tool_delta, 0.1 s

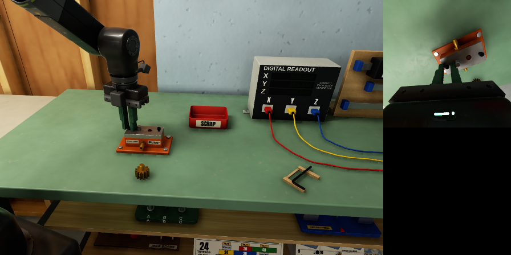R -170 349 625, -1 100 0, 92 1 -38, 16. Camera 415, 1 49 87, 100 -2 0

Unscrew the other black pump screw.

R500500500500500552500
